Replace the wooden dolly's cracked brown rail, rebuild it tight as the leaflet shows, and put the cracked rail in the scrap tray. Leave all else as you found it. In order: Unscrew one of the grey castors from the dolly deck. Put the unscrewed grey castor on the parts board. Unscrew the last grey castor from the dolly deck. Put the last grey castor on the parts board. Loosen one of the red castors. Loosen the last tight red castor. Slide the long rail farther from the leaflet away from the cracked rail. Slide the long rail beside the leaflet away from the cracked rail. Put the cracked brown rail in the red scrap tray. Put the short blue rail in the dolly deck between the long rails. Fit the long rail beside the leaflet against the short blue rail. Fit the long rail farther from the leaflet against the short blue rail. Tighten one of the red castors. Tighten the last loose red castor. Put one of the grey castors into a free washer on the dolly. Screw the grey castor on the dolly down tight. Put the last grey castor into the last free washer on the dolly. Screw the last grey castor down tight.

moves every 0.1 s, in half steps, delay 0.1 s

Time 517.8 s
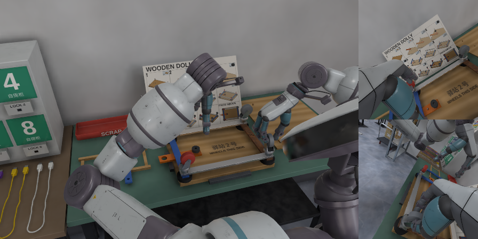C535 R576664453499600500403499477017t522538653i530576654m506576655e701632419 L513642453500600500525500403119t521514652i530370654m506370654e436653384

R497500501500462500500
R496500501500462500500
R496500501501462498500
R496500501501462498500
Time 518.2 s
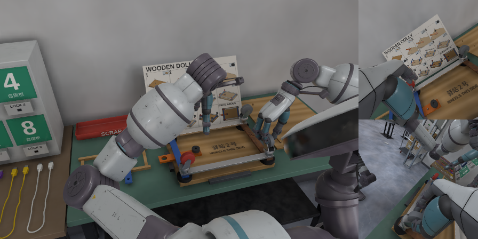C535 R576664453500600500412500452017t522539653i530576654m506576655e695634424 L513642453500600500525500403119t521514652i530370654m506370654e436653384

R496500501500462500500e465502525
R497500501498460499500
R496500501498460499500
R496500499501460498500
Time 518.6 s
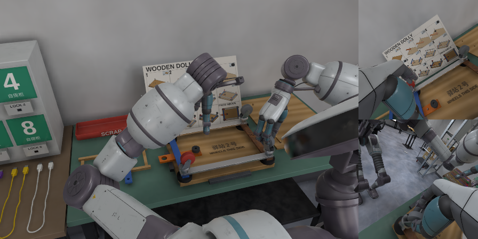C535 R575664452500600500428499430017t522539653i530576654m506576655e688635429 L513642453500600500525500403119t521514652i530370654m506370654e436653384

R496500499500462500500
R496500499500462500500t500525491m500487494e466498523
R498500499500462500500
R498500499501460498500
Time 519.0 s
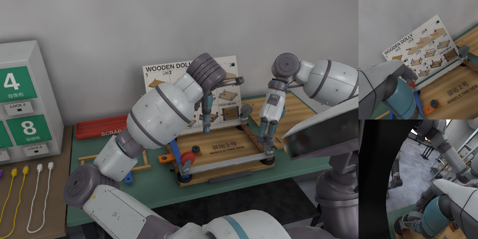C535 R575664452499600500449500414017t522539653i530576654m506576655e682635433 L513642453500600500525500403119t521514652i530370654m506370654e436654384

R498500499501460498500
R498500499501462498500
R499500497500462500500e465494518
R499498497498460499500e470478516
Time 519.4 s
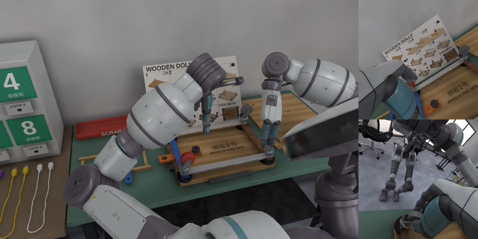C535 R574664451500600500471500404017t522539653i530576654m506576655e676636436 L513642453500600500525500403119t521514652i530370654m506370654e436653384

R499498497498460499500e472464516
R499498497501462498500e474458515
R499498497501462498500e475458513
R499498497500462500500e476456511
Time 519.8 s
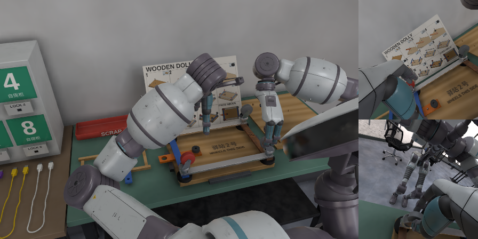C535 R574664451500600500498500400017t522539653i530576654m506576655e671630439 L513642453500600500525500403119t521514652i530370654m506370654e436654384

R499498497500462500500e478454510
R499498497500464500500e479458508
R501498498500476500500
hold
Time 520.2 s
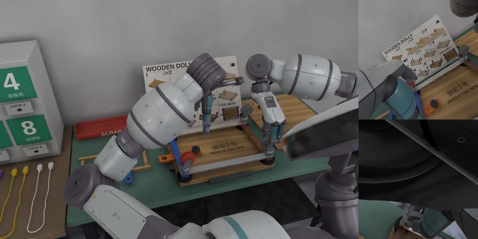C535 R574664450500600500523500403017t522539653i530576654m506576655e667622441 L513642454500600500525500403119t521514652i530370654m506370654e436653384

hold
hold
R497500501t500519494i499488496m501490496e497486501
Rt500506499i500496499m500497499
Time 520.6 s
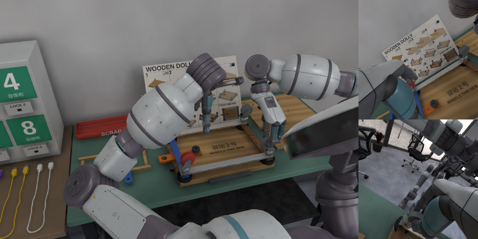C535 R574664450500600500525500403016t522539653i530575654m506576655e666621441 L513642454500600500525500403119t521514652i530370654m506370654e436653384

R496502501t500499500i500501500m499500500e496486501
Rm500501500
R496502501t500499500
R496502499498506499500i500500499m500501500
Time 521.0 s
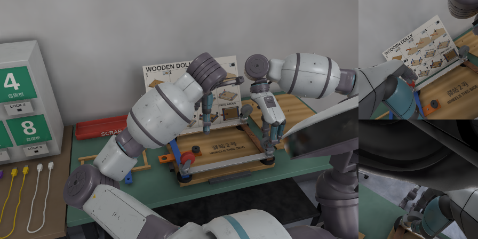C535 R574664450500600500525500403021t523537653i530578655m506578655e666618441 L513642453500600500525500403119t521514652i530370654m506370654e436653384

R496502501500542500500t499497500i500502500m500503500
R498502499500584500500t499493500i500507500m500508499e563500473
R502502501500608500500t499489500i500511500m500511499
R503500499499612502500t499489500i499514500m500511500e600498449
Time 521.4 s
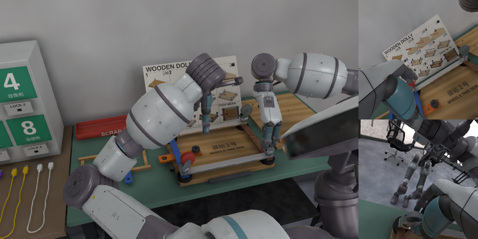C535 R573664450501600500477501403034t522530653i530584654m506585655e676618437 L513642454500600500525500403119t521514652i530370654m506370654e436654384

R503498499499612504500t500489500i500512500m500510500
R503498499499612504500t500490500i500510500m500510500e602494433
R502498501501610504500t500492500i500507500m500508500
R502500501501606503500e586486432
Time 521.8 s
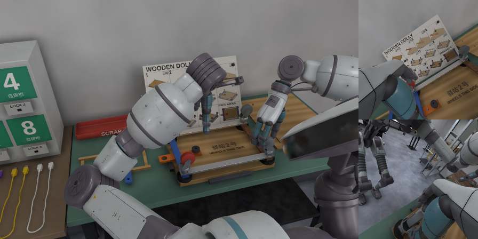C535 R573664450502600500415501447060t521518653i530598655m506598655e695616425 L513642454500600500525500403119t521514652i530370654m506370654e436653384

R501502498501598504500
R500498500501588504500
R501498498501582504500e543480457
R501500498501580503500
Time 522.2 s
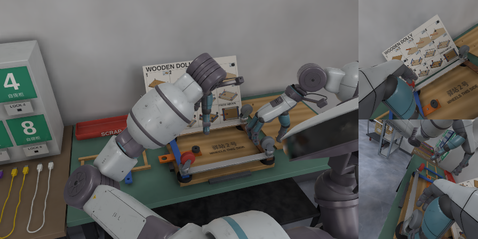C535 R573664450501600499400501509063t521516653i530600655m506600655e706613415 L513642454500600500525500403119t521514652i530370654m506370654e436654384

R499500497504578501500
R499500497502576501500
R500500500502576501500e498504506
R499500502502576501500e486528519 Le500502500
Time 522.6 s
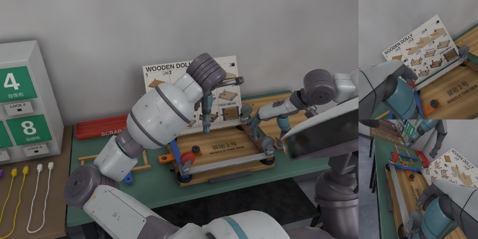C535 R573664450500600499416501554063t521516653i530600655m506600655e708611412 L513642453500600500525500403119t521514652i530370654m506370654e436653384

R500502500502582501500e468550536
R500502500503590499500e445562556
R498502499503586499500
R498502499503554499500
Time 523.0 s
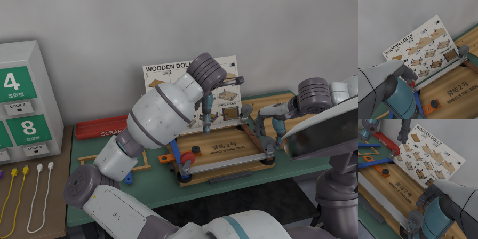C535 R573664450499600499460501592063t521516653i530600655m506600655e702619419 L513642453500600500525500403119t521514652i530370654m506370654e436653384

hold
hold
R501500498501500498500
hold
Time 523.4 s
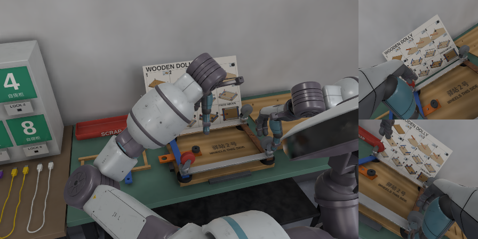C535 R573664450499600500475500597063t521516653i530600655m506600655e696621423 L513642453500600500525500403119t521514652i530370654m506370654e436654384

Rt500504500i500498500m500497500
Rt500507500i500495500m500494500
hold
Ri500495500m500494500
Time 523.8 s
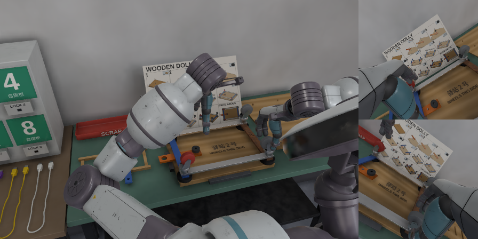C535 R573664450500600500475500597054t521521653i530596655m506595655e696621424 L513642453500600500525500403119t521514652i530370654m506370654e436654384

Rt500504500i500495500m500494500
Ri500495500m500494500
Rt500503500i500495500m500494500
Rt500504500i500495500m500494500
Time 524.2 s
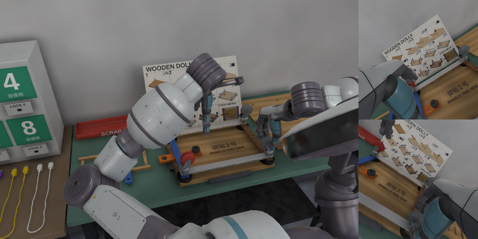C535 R573664450500600500475500597044t521525653i530590655m506588655e696621424 L513642454500600500525500403119t521514652i530370654m506370654e436654384

Rt500504500i500495500m500494500
Rt500504500i500495500m500494500
Rt500504500i500495500m500494500
Rt500505500i500495500m500494500
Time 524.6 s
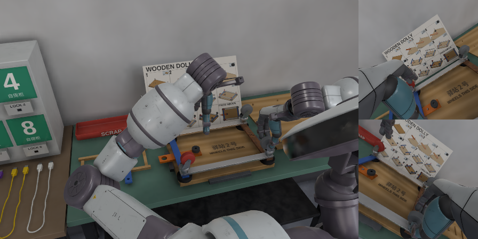C535 R573664450500600500475500597034t521529653i530585655m506581655e696621424 L513642453500600500525500403119t521514652i530370654m506370654e436654384

Rt500505500i500495500m500494500
Rt500505500i500495500m500494500
Rt500505500i500495500m500494500
Rt500505500i500495500m500499499
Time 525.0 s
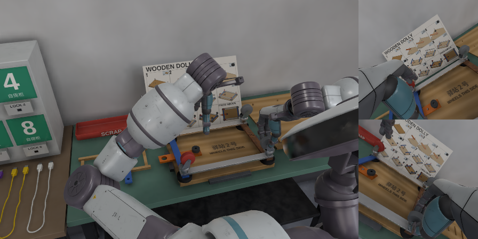C535 R573664450500600500475500597022t522535654i530578655m506575656e696621424 L513642454500600500525500403119t521514652i530370654m506370654e436654384

R500500500t500500499i500495500
Rt500508498i500496499m500495498
Rt501518495i500490496m500491497
Rt502522494i500488495m500490497
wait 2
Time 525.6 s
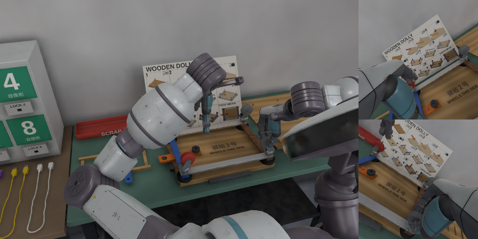C535 R573664450500600500475500597018t522536653i530576654m505574655e696621424 L513642454500600500525500403119t521514652i530370654m506370654e436654384

R501500498500484500500
R501500496500468500500
R502498494500460500500
R502498494499460502500t502523493i499486495m501491496
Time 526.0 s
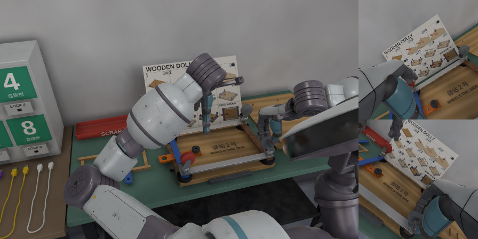C535 R573664449500600500458500591018t522537653i530576654m505574655e700622421 L513642454500600500525500403119t521514652i530370654m506370654e436654384

R502498494499460502500t502525492i499484495m501489496
R504498495499460502500t502528491i499483494m501488495
R504498495500460500500
R504500495499460502500
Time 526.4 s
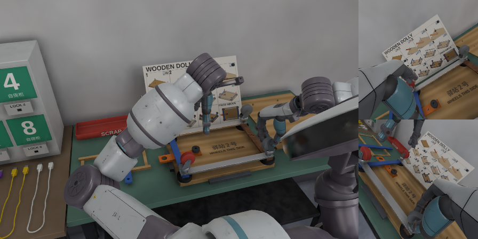C535 R574664448500600500434500575017t522538653i529576654m505574655e705623416 L513642454500600500525500403119t521514652i530370654m506370654e436654384

R505500497499460502500
R505500497499460502500
R505500497500460500500e512498487
R505500497500460500500
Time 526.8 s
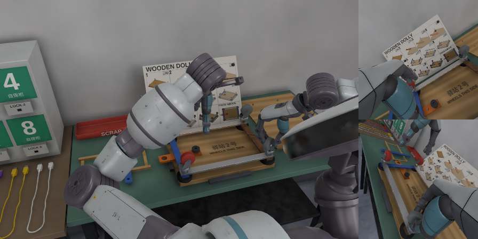C535 R574664448500600501416500554017t522538653i529576654m505574655e709624412 L513642453500600500525500403119t521514652i530370654m506370654e436654384

R507500498498462499500
R507500498497462501500
R507500498499460502500
R507500498500460500500
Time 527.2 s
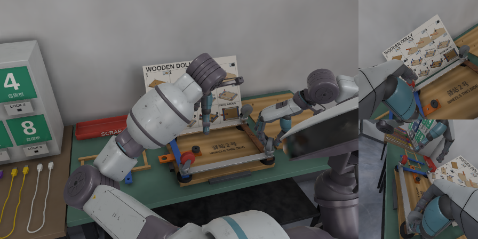C535 R575664447500600500405500532017t522538653i529576654m505574655e709625412 L513642454500600500525500403119t521514652i530370654m506370654e436654384

R506500500498460499500
R506500500498460499500e488502511
R506500500500460500500
R506500500500460500500
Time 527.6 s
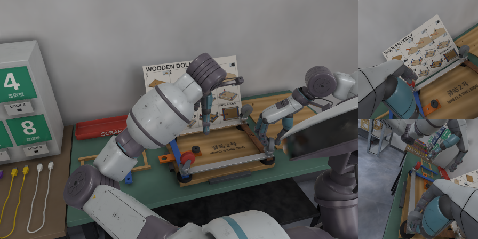C535 R576664447499600500400499500017t522538653i529576654m505574655e708626413 L513642454500600500525500403119t521514652i530370654m506370654e436653384

R506500502498460499500t501526490i501482493
R506500502499460497500
R506500502499460497500
R506498502501460498500e476502522
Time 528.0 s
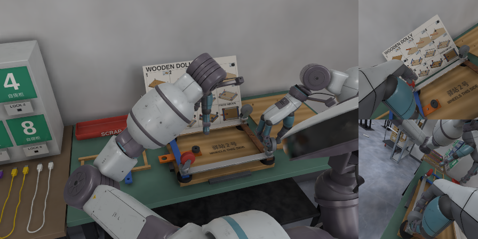C535 R577664447500600500403500475017t521538653i530576654m505574655e705628416 L513642453500600500525500403119t521514652i530370654m506370654e436654384

R506498502500460500500
R507498504498460499500
R507498504499460497500
R505498504501460498500t501523493i499484495m501488495
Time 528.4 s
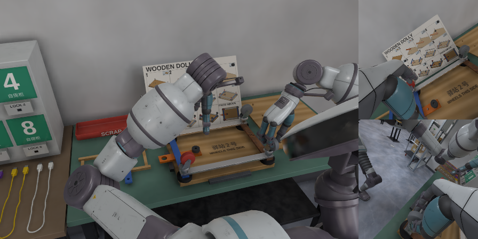C535 R578664447499600500414499448017t521538653i530576654m505574656e700629420 L513642453500600500525500403119t521514652i530370654m506370654e436654384

R505498504501462498500t502526491i499483493m501487494e467498525
R505498506499462497500
R505498506499460497500
R505498506501460498500
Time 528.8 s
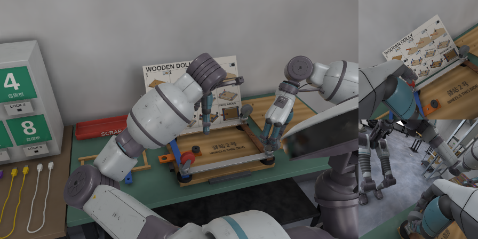C535 R579664448499600500435499424017t521538653i530576654m505574655e692631427 L513642453500600500525500403119t521514652i530370654m506370654e436653384

R505498506501460498500e465498525
R505498506501460498500
R503498505501460498500
R503498505501462498500
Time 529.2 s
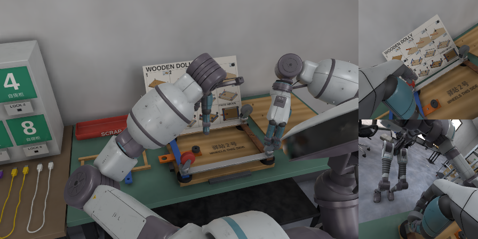C535 R580664449499600500459500409017t521538653i530576654m505574655e685631431 L513642453500600500525500403119t521514652i530370654m506370654e436654384

R503498505501462498500e462496522
R502498507501460498500
R502498507501460498500
R500498506501460498500e465480518
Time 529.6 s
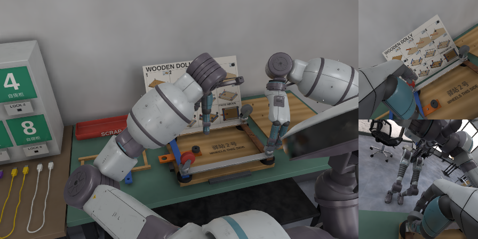C535 R580664450499600500486500401017t521538653i530576654m505574656e678631435 L513642453500600500525500403119t521514652i530370654m506370654e436653384

R500498506501460498500e469454518
R500496506501460498500e472436514
R500498506501460498500e473434513
R498498506501464498500e474436511
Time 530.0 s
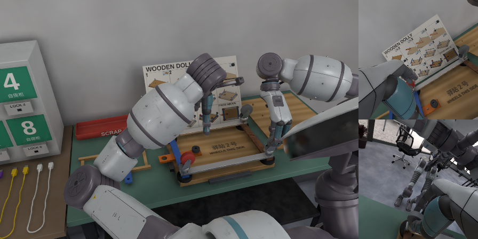C535 R580663451499600500515500401017t521538653i530576654m505574655e673621438 L513642454500600500525500403119t521514652i530370654m506370654e436653384

R499498504501478498500
R499498504501490498500
hold
hold
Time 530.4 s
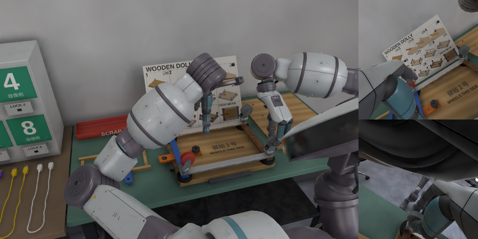C535 R580663451500600500526500403017t521538653i530576654m505574655e671617439 L513642454500600500525500403119t521514652i530370654m506370654e436654384

Rt502520495i499487496m501490496e498484499
R497498503t501507499i500496499m500496499
Rt500499500i500501500m500501500e496474499
R496500501
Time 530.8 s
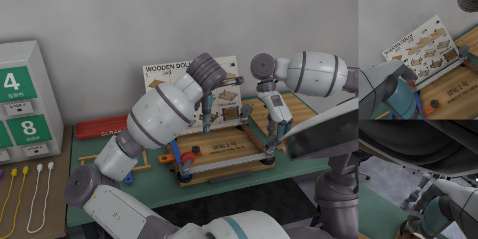C535 R580663451500600500526500403018t521538653i530577655m505575656e671615439 L513642453500600500525500403119t521514652i530370654m506370654e436654384

R495502503t500499499i500500499m500500499e498482499
R497504503500510500500t500499499i500500499m500500499
R499502504500546500500t500497500i500502500m500502500
R499500502500584500500t500493500i500507500m500508499e561504471
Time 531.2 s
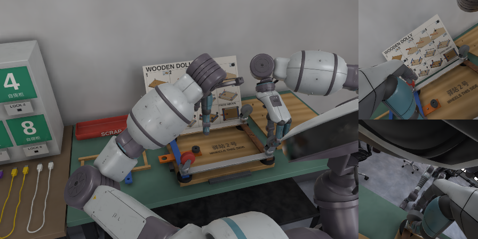C535 R579663451500600500521500402022t521536652i530579654m505578656e670612439 L513642453500600500525500403119t521514652i530370654m506370654e436654384

R502502501500606500500t500490501i500511500m501511498
R502502501502612501500t500489501i500515500m501516498
R500500500501614503500t500489501i500513500m502516498
R500498500501614503500t500489500i500510500m501511499e599502430
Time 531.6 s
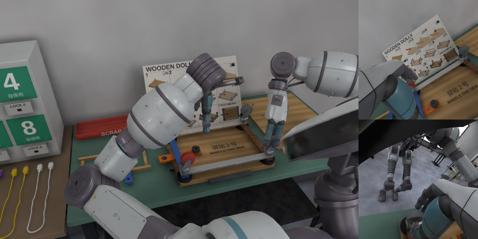C535 R579664452502600501442501418051t521524653i530595654m506595654e689614428 L513642454500600500525500403119t521514652i530370654m506370654e436654384

R501498498499612504500t501491500i500506500m500505500
R501498498501608504500i500503500e586490426 Le497496497
R503502499501598504500t500498500i500501500
R502498501501590504500
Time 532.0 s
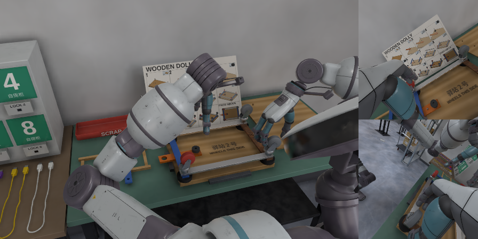C535 R579664451502600500404502472064t522516653i530601654m506601654e702613418 L513642453500600500525500403119t521514652i530370654m506370654e436653384

R500500500501584504500e544490453
R499498497503578503500
R499498496503576503500
R499500497501576503500e514486483
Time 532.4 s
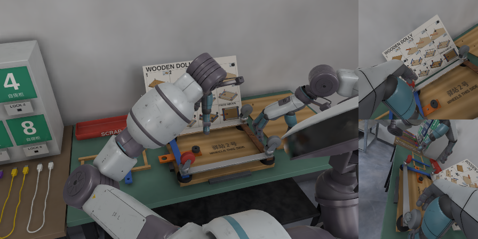C535 R579664452501600499404501528064t521516653i530601654m506601654e710610409 L513642453500600500525500403119t521514652i530370654m506370654e436653384

R498500499501576503500e501498498 Le503506503
R498500499502576501500e491522516
R498502499502580501500e475544532 Le501502503
R498500499502588501500e455550551
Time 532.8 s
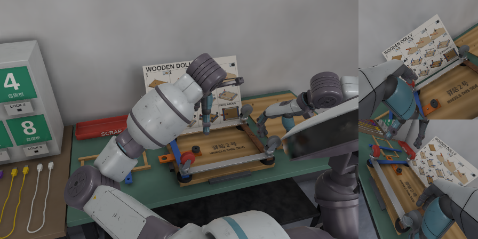C535 R579664451500600499432501573064t521516653i530601654m506600654e711611409 L513642453500600500525500403119t521514652i530370654m506370654e436654384

R498498499503588499500e443536562
R498498499503558499500
R498500499503524499500
R500498500
